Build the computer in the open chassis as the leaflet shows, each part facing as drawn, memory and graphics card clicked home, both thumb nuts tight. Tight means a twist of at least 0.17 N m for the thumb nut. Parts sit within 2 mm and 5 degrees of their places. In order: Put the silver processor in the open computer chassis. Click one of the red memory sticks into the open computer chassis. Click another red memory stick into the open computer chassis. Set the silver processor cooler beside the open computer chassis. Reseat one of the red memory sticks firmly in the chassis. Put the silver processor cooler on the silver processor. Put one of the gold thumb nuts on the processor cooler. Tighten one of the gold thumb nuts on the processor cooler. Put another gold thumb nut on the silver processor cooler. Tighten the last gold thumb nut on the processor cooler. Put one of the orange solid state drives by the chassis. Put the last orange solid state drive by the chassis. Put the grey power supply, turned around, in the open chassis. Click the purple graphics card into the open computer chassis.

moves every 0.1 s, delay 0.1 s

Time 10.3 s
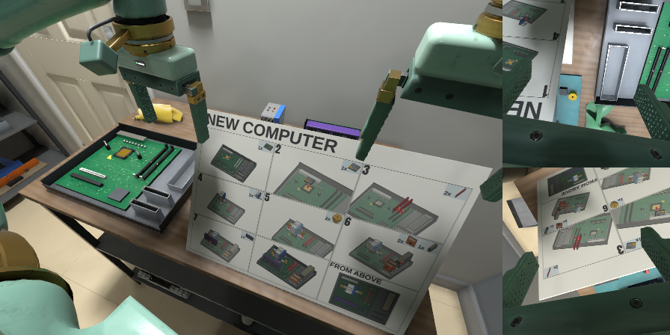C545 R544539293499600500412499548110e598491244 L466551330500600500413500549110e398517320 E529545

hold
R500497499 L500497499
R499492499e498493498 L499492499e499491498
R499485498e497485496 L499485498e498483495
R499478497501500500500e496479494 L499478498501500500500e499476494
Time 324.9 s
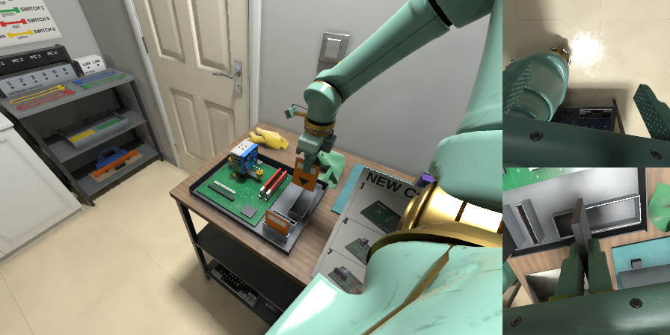C542 R536598361500600501557499582006e572488328 L375586176499600500434499576110e422505128 E459543

R479505471e500505504
R481505470e498506505
R481506471e496506507
R482507473e490505508
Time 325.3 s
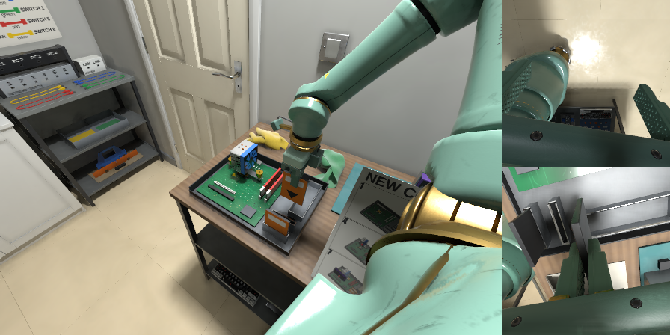C542 R527601349500600501557499582006e571490330 L375586176499600500434499576110e422505128 E459543

R487510481
R493512490
R497509497
hold
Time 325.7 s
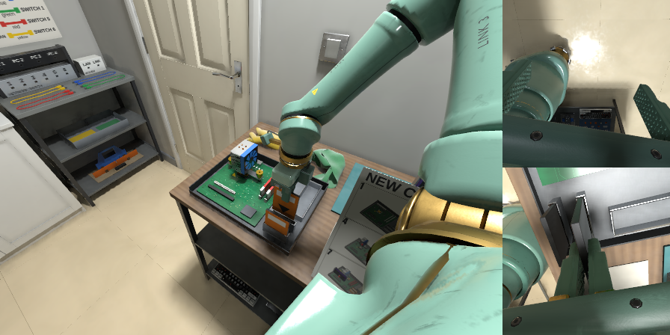C542 R521605341500600501557499582006e566492333 L375586176499600500434499576110e422505128 E459543

hold
hold
hold
R503501499
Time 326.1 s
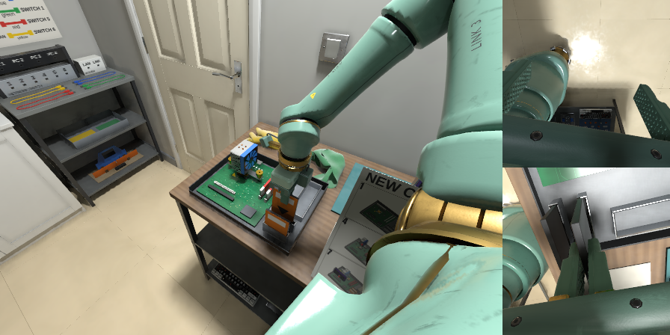C542 R521606341500600501557500582006e566493334 L375586176499600500434499576110e422505128 E459543

R505501499
R504502499
R501502500
hold
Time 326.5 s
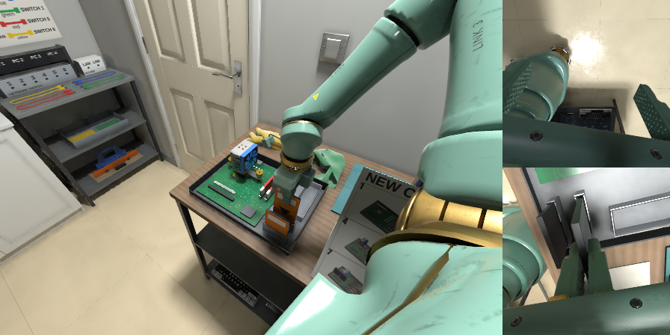C542 R522606341500600501557500582006e566493334 L375586176499600500434499576110e422505128 E459543

hold
hold
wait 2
R500503500
R500505500
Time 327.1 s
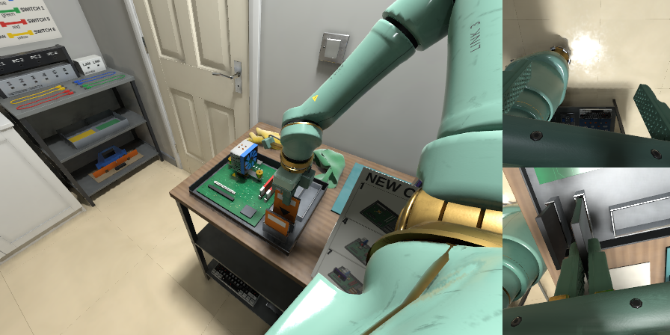C542 R522607341500600501557500582006e566493334 L375586176499600500434499576110e422505128 E459543

R500507500
R500506500
R500504499
hold
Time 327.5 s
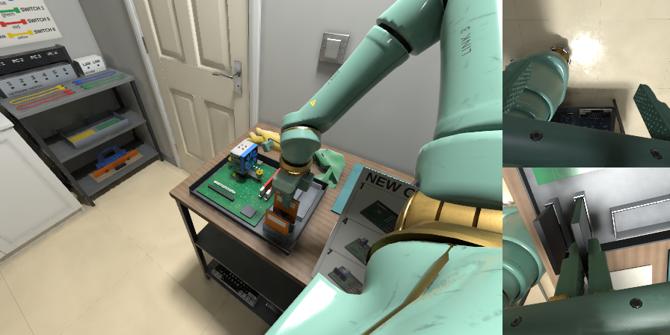C542 R522609341500600501557500582006e565495336 L375586176499600500434499576110e422505128 E459543

hold
hold
hold
R501503500
R501506500
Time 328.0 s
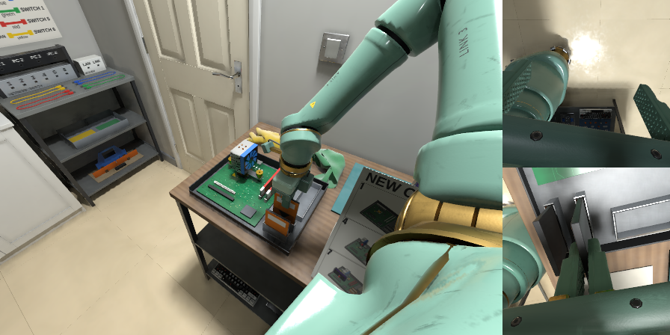C542 R522610341500600501557500582006e565495336 L375586176499600500434499576110e422505128 E459543

R500508500
R500508500
R500509499
R500509499
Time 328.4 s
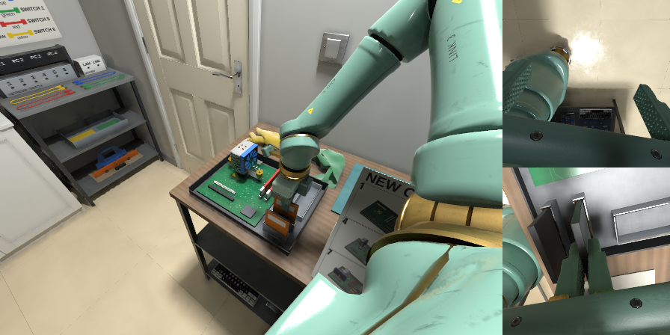C542 R522613341500600501557500582006e564498338 L375586176499600500434499576110e422505128 E459543

R500508499
R501508500
R501508500
R500508500
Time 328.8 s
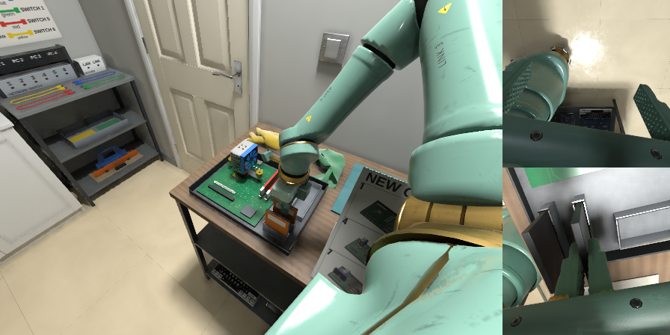C542 R522617341500600501557500582006e562500339 L375586176499600500434499576110e422505128 E459543

R500505499
hold
R501505500
hold
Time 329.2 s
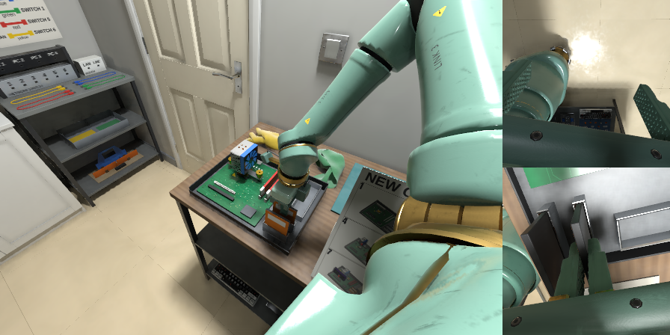C542 R522618341500600501557499582006e562501340 L375586176499600500434499576110e422505128 E459543

hold
R501502500
R501500500499500500515
R500500500499500500512
hold
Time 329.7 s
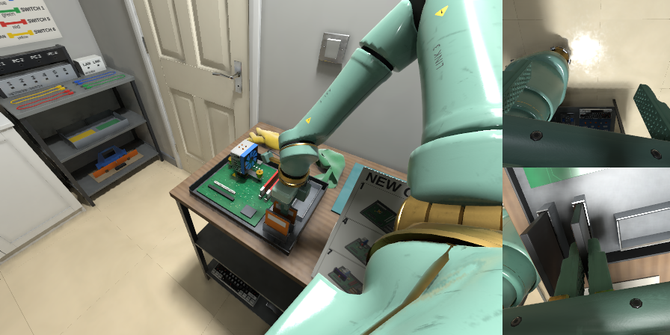C542 R522618341500600501557500582007e562501340 L375586176499600500434499576110e422505128 E459543

R500499500
hold
hold
hold
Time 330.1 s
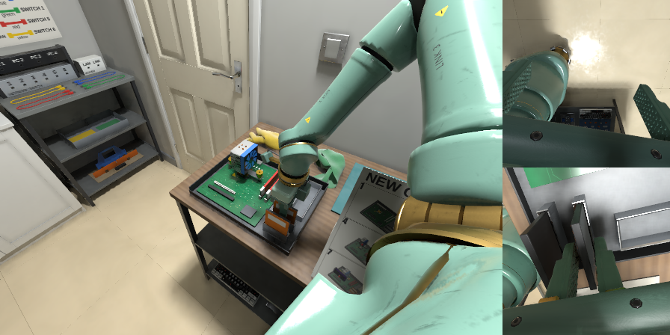C542 R522618341500600500557500582018e562501340 L375586176499600500434499576110e422505128 E459543

hold
R500490499
R500480500500500500503
R504470504501503500500
R509468509500507500507
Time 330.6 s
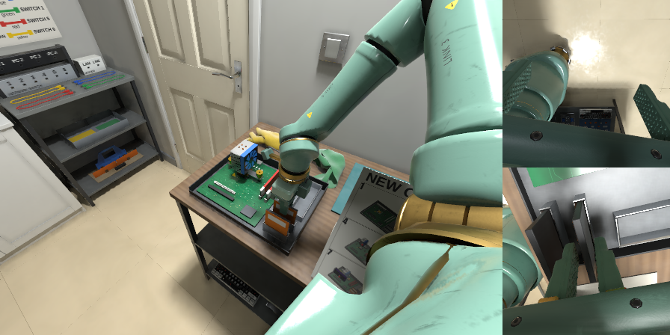C542 R522614341500600500557500582021e564498338 L375586176499600500434499576110e422505128 E459543

R514477516500512500500e518487484
R518490522499517499506
R520498525499519499500
R520499525500519500507
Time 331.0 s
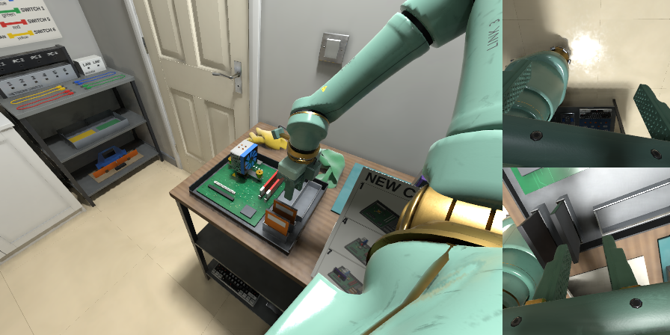C542 R527604347500600501570500572034e572493332 L375586176499600500434499576110e422505128 E459543

R521499524501519500500
R521499524500519500507
R521500523500519499500
R522500522500519499504
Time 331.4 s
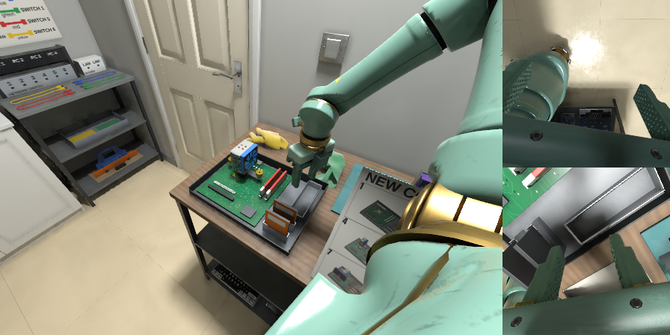C542 R536604358499600500587500549048e578495330 L375586176499600500434499576110e422505128 E459543

R525501519500519499500
R527502516500519500503
R528502513501519500500
R529501511501519500504
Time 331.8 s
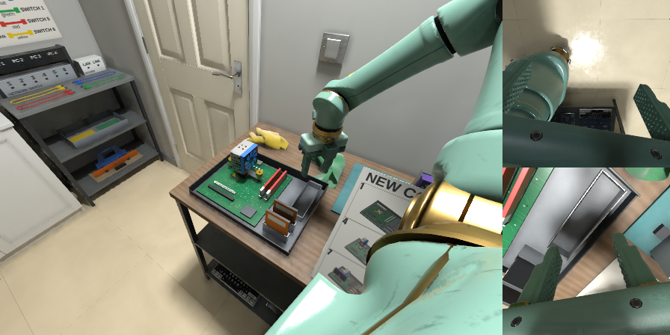C542 R546605366500600500597500524055e583498329 L375586176499600500434499576110e422505128 E459543

R530502510500519499500
R530502509500519499503
R531503509500518499500
R531503508500518500500
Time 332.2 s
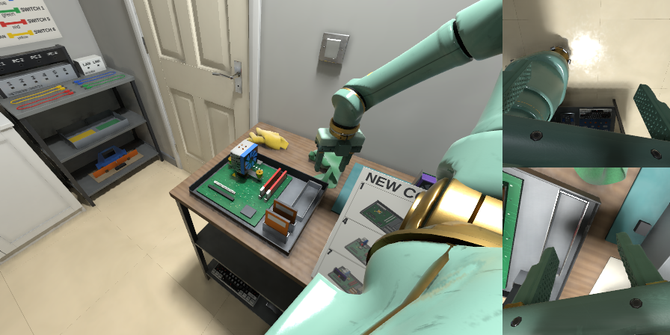C542 R559605370500600500600500496062e587499326 L375586176499600500434499576110e422505128 E459543

R531504505500519500500
R533504500500519500500
R535504490500518499500
R537505481500517499503
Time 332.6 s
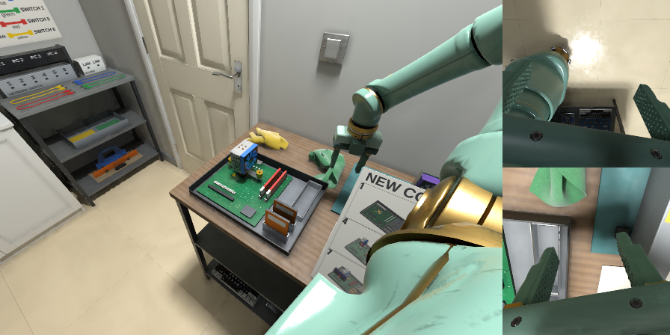C542 R572607372500600500595500469062e591500324 L375586176499600500434499576110e422505128 E459543

R538506475500516500500
R537507475500515500500
R530506479500512499500
R521504484500509499500
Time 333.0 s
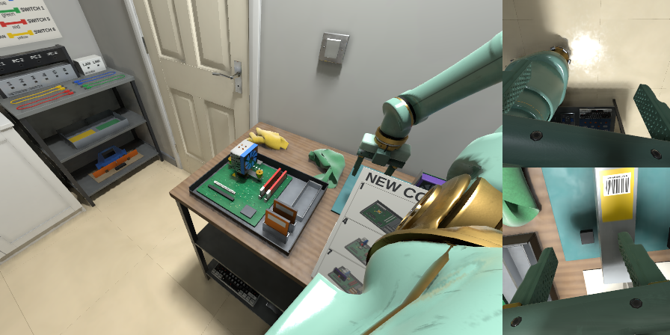C542 R588610363500600500585500448065e595497318 L375586176499600500434499576110e422505128 E459543

R511502491
R504500497500502500500
hold
hold
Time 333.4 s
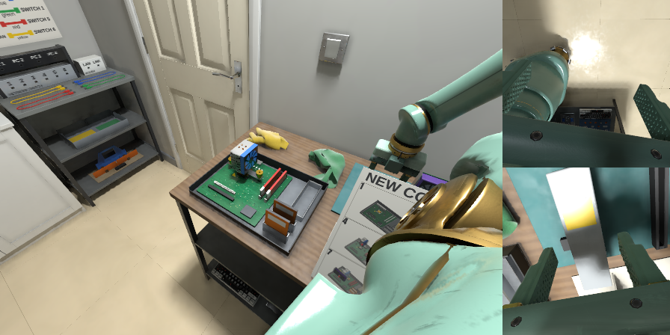C542 R594611358500600500580500441065e597496315 L375586176499600500434499576110e422505128 E459543

hold
R499504500500500500497
R498509499500500500494
R498516499
R499519499500500500496
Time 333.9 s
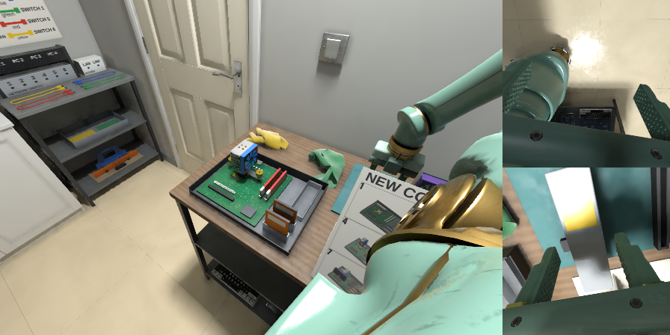C542 R593613358500600500580500440059e596498317 L375586176499600500434499576110e422505128 E459543

R500521499
R500521499
R500517499
R500512500
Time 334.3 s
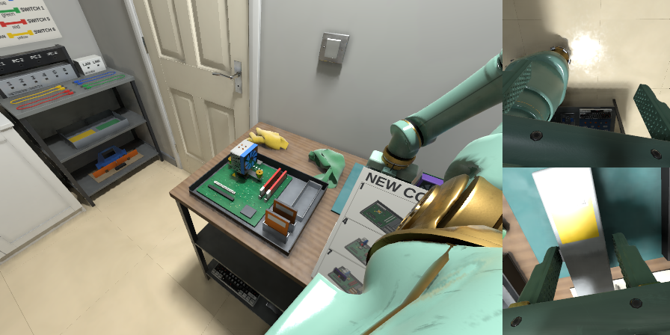C542 R593621358500600500580500441055e597504320 L375586176499600500434499576110e422505128 E459543

R500506500
hold
hold
R500500499500500500460
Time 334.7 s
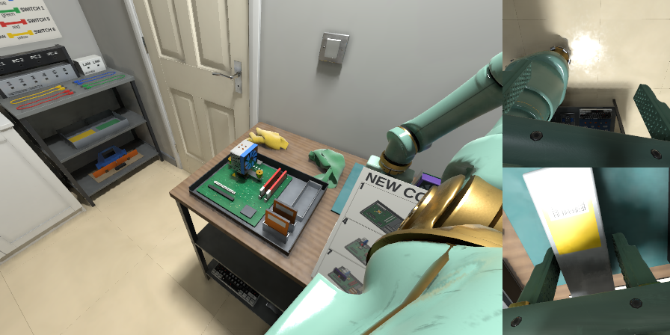C542 R593625358500600500580500440055e597506322 L375586176499600500434499576110e422505128 E459543

R500500500500500500460
R500500500500500500460
R500500500500500500490
R500500500500500500490
R500500500500500500490
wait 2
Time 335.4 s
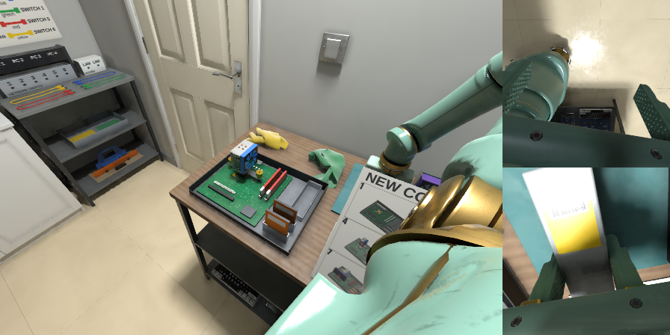C542 R593625358500600500581500441040e597506322 L375586176499600500434499576110e422505128 E459543

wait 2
R500494500
R500486501500499500500
R500476501500498500500
R500469500500497500500
R499465500500497500500
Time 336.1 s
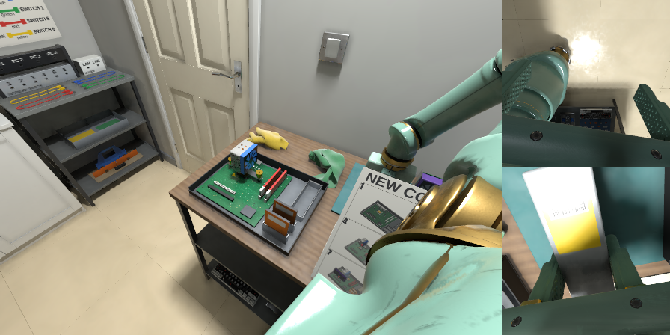C543 R593620358500600500581499442040e596503320 L375586176499600500434499576110e421505127 E459543

R498467502500495500500
R495475506501490500500
R491482509501485500500
R489489509500483500500
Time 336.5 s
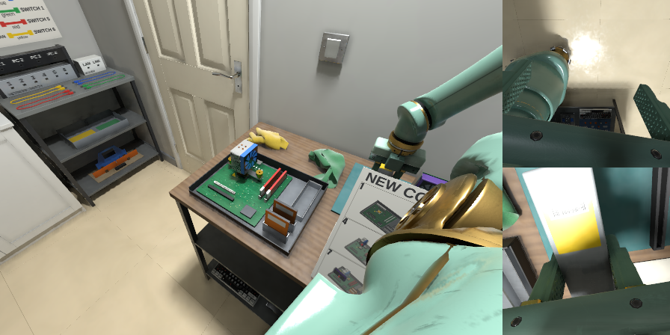C542 R592608359500600500586500449040e596495315 L375586176499600500434499576110e422505128 E459543

R490493509500482500500
R490495509500482500500
R490495511501482500500
R489495511501483500500
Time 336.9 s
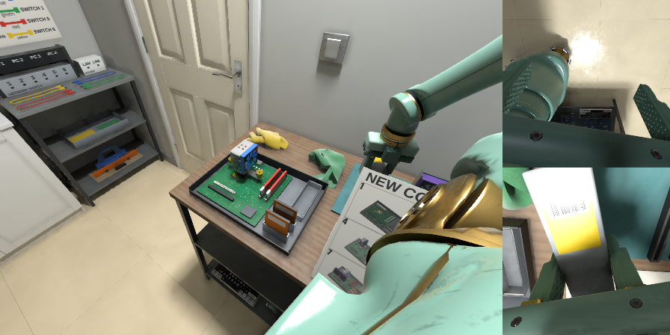C542 R588606363500600500596499473040e595496315 L375586176499600500434499576110e422505128 E459543

R489496510500483500500
R489496510500483500500
R489496510501483500500
R488495510501482501500
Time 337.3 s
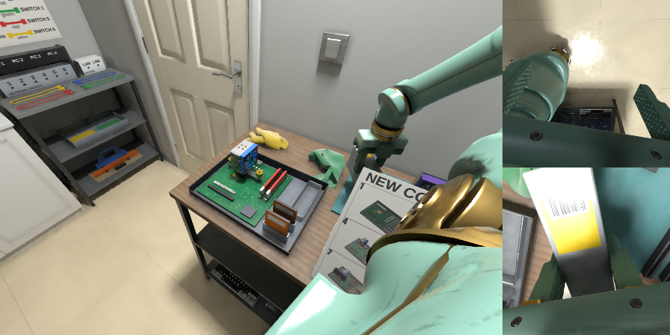C542 R583605368501600500600499498040e595498318 L375586176499600500434499576110e422505128 E459543

R488495510500482500500
R489495509500482500500
R489496507501483500500
R489496505501483501500
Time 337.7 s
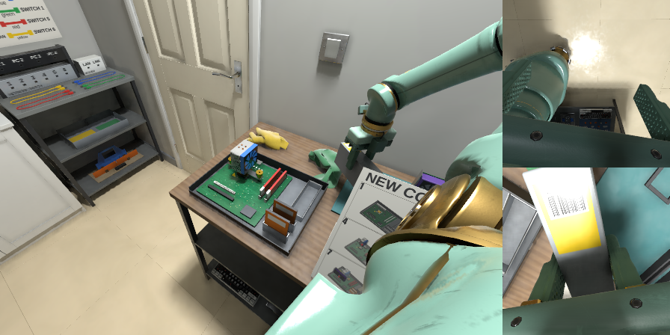C542 R578604372501600500597499525040e595500320 L375586176499600500434499576110e422505128 E459543

R489497504500483500500
R490497503500483500500
R489497502500482500500
R489497500500482500500
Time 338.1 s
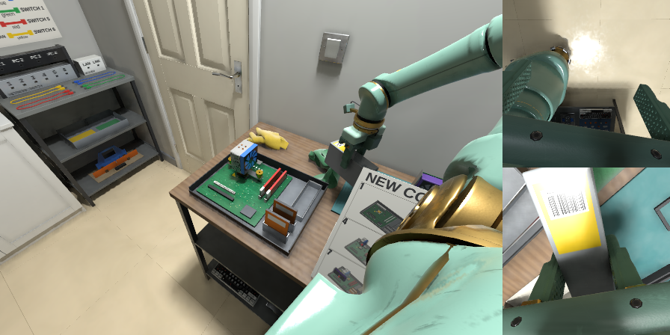C542 R573604374500600500588500548040e594502322 L375586176499600500434499576110e422505128 E459543

R490498499500483500500
R491498500501483500500
R491498500500484501500
R494498500500490501500
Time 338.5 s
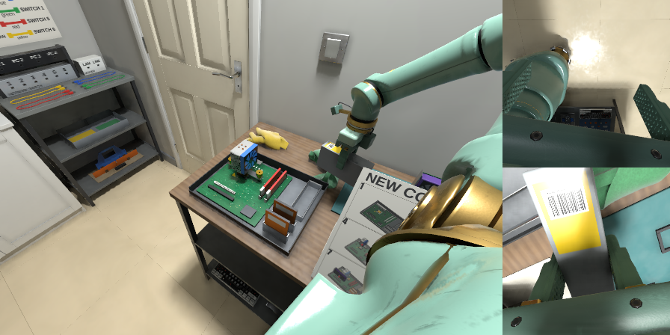C542 R569604374500600501572499569040e594503323 L375586176499600500434499576110e422505128 E459543

R497498499500496500500
R499497499
hold
hold
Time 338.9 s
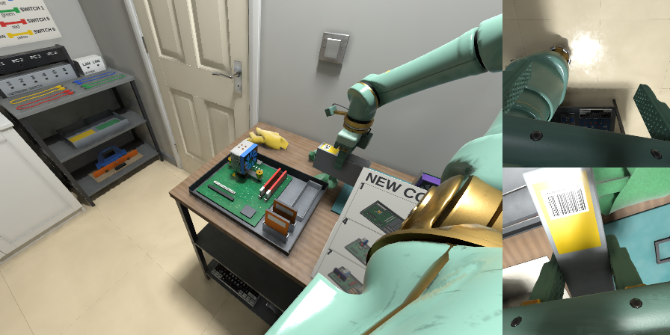C542 R567605374500600500565500576040e594504323 L375586176499600500434499576110e422505128 E459543

hold
hold
R501496499
hold
R500497499
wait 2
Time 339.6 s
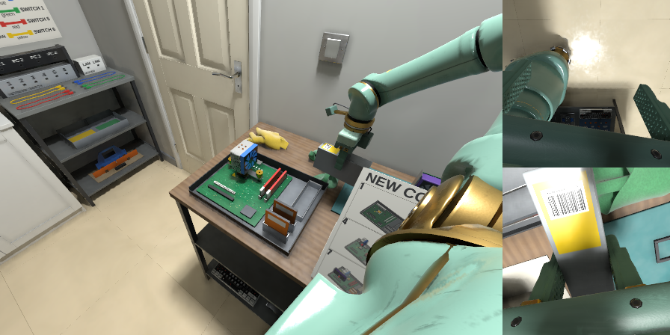C542 R567604374500600500565500576040e594504323 L375586176499600500434499576110e422505128 E459543

R496497500500493500500
R491498500500485500500
R489498499500482500500
R489498499500482500500
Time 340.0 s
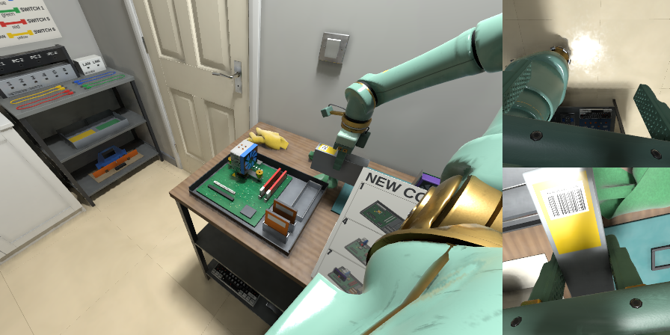C542 R565605374500600500554500584040e594504324 L375586176499600500434499576110e422505128 E459543

R490497499501483500500
R490497499501483501500
R490497499500483501500
R490498499500482500500
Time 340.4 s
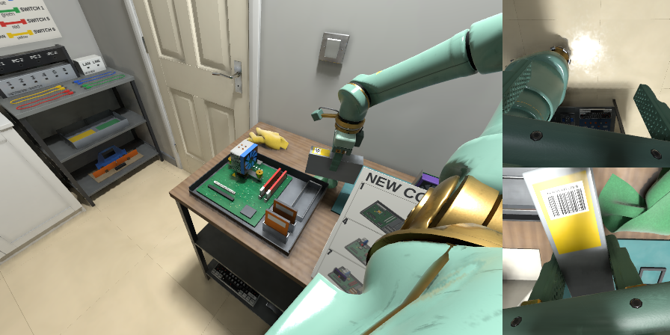C542 R561605374499600501531499595040e593505325 L375586176499600500434499576110e422505128 E459543

R490498499500482500500
R489498499500483500500
R489498498500483500500
R490498497500482500500
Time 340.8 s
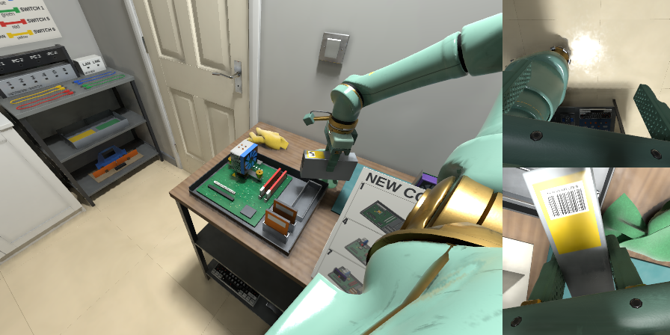C542 R556605374500600501506499600040e592506326 L375586176499600500434499576110e422505128 E459543

R490498496500483501500
R491499495500483501500
R491499494500483500500
R491499493500482500500
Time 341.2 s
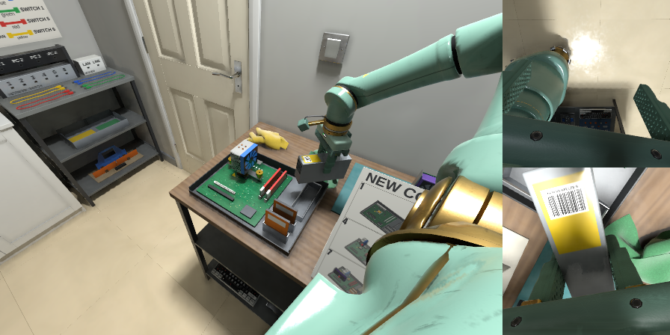C542 R552606372499600500480499598040e592507327 L375586176499600500434499576110e422505128 E459543

R491500492500482500500
R492500492500482500500
R493500491500483500500
R493500491500483500500
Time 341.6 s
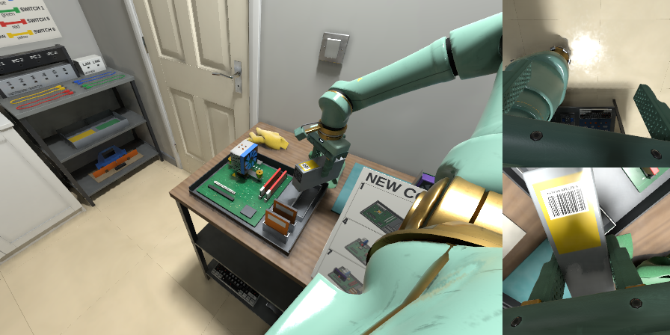C542 R549607368499600500455500589040e591507328 L375586176499600500434499576110e422505128 E459543

R492499491500482500500
R492499492500482500500
R492500491500483501500
R493502491500483501500
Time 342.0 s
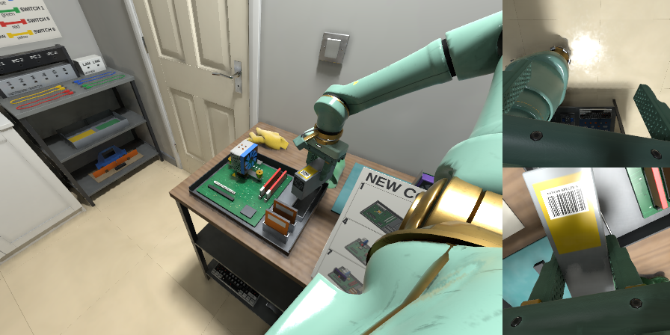C542 R546608365499600500434500575040e590507329 L375586176499600500434499576110e422505128 E459543

R494506491500483500500
R494511492500485500500
R496513495500491500500
R498511498
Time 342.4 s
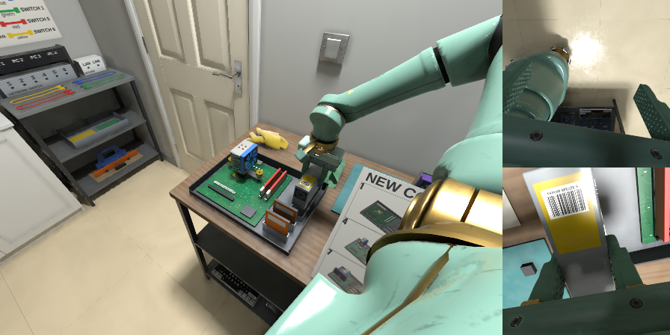C542 R543612362499600500419499558040e590509330 L375586176499600500434499576110e422505128 E459543

R499506500
hold
hold
hold
R500500499
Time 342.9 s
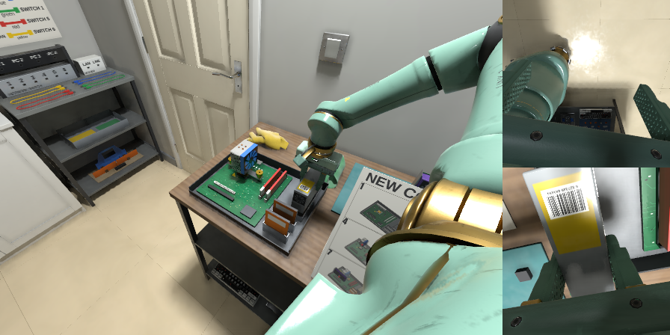C542 R543615362499600500418499557040e589512331 L375586176499600500434499576110e422505128 E459543

R500503499
R499505500
R499504500
R500504499
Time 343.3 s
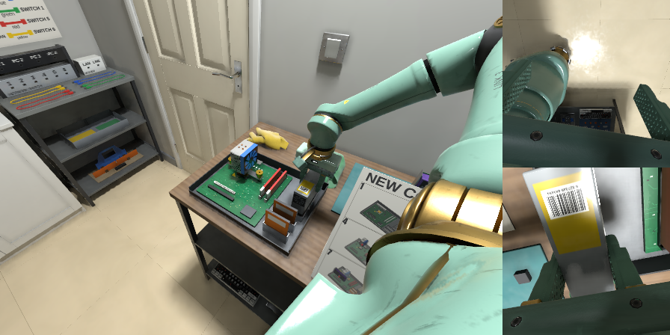C542 R543617362499600500418499557040e589514332 L375586176499600500434499576110e422505128 E459543

R500504499
R500502499
hold
hold
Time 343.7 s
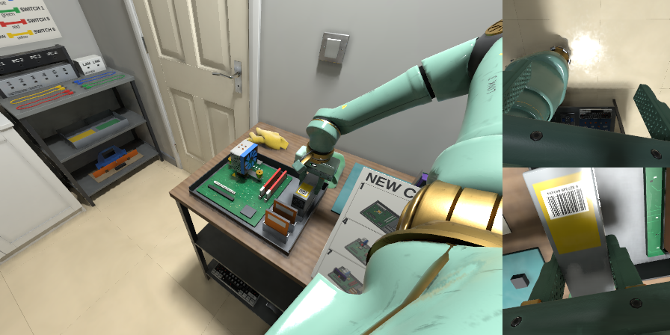C542 R543620362499600500418499557040e589516333 L375586176499600500434499576110e422505128 E459543

hold
R499501499
R499504499
R500503498
hold
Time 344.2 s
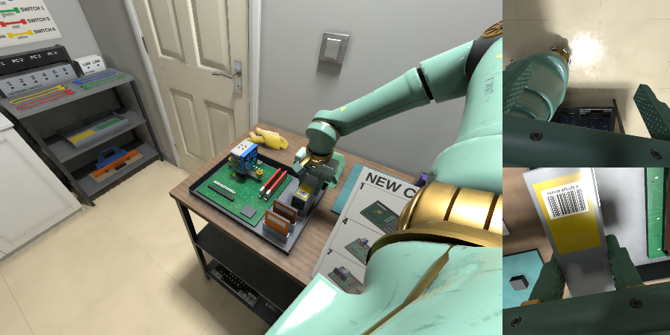C542 R543621361499600500418499557040e589517333 L375586176499600500434499576110e422505128 E459543

R499497499
hold
hold
R499501499
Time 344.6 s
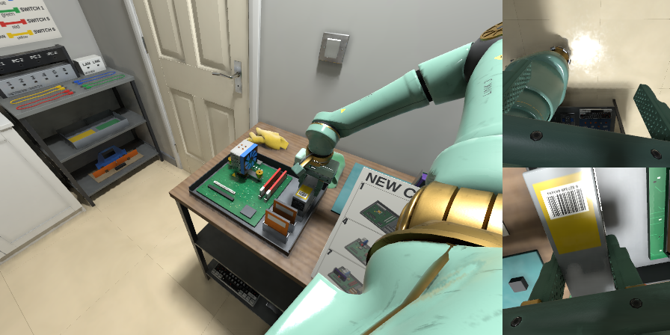C542 R543622361499600500418499557040e589517333 L375586176499600500434499576110e422505128 E459543

R499505499
R499507499
R499506499
hold
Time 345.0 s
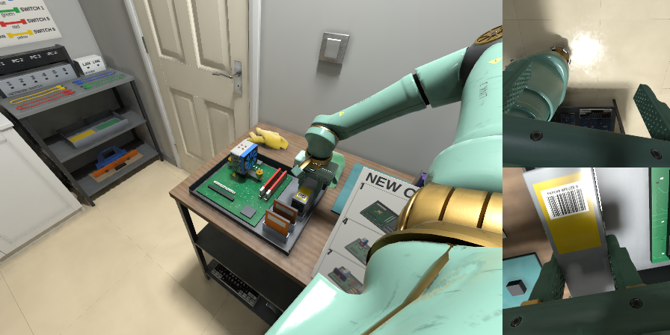C542 R543624361499600500418499557040e589519334 L375586176499600500434499576110e422505128 E459543

R499500499
hold
hold
R499499499
R499500499500500500516
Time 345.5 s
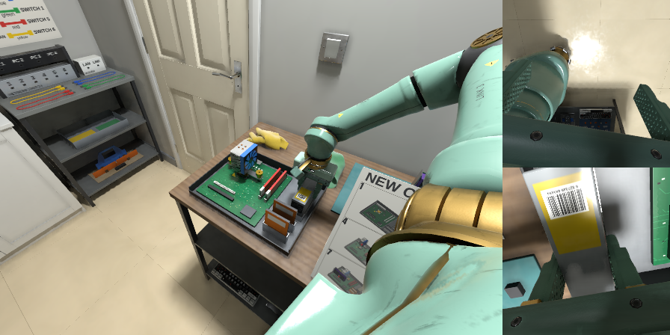C542 R543625362499600500418499557040e588520335 L375586176499600500434499576110e422505128 E459543

R499499498
hold
hold
hold
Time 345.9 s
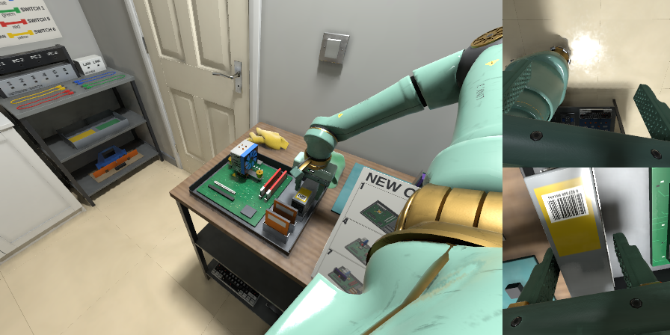C542 R542625361499600500418499557056e589520335 L375586176499600500434499576110e422505128 E459543

R500500500
hold
hold
R501490500
R501479500500501500500
